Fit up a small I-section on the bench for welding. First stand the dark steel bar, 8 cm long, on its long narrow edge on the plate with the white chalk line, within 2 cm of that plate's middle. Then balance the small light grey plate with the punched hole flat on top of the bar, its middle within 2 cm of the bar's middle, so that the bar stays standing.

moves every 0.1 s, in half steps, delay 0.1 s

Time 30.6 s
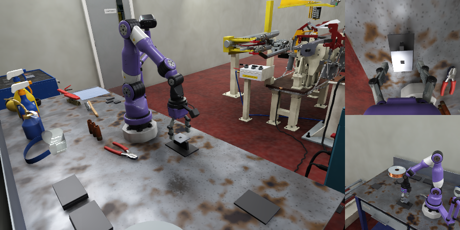C525 R497604430500600500422500437066

R500414500
R500426500
R500448500
hold
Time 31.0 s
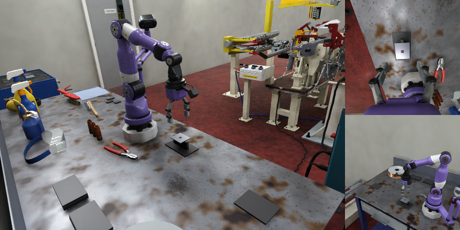C525 R497585430500600500422500437066

R500496500
R500500500
hold
hold
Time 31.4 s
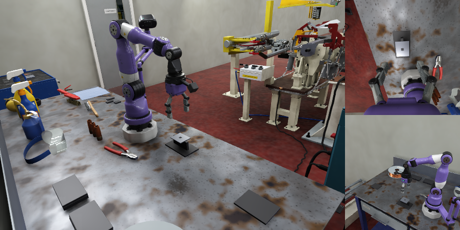C525 R497583430500600500422500437066

hold
hold
hold
hold
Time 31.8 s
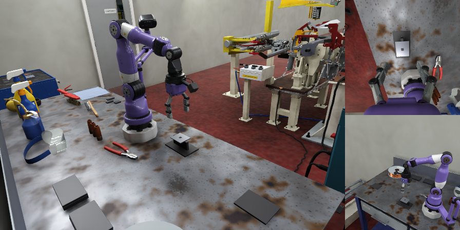C525 R497583430500600500422500437066

hold
hold
hold
hold
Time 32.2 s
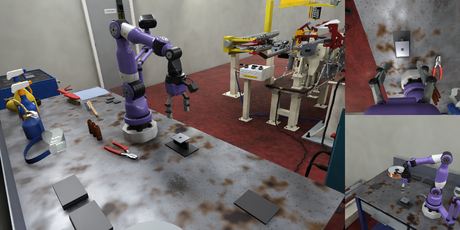C525 R497583430500600500422500437066

done
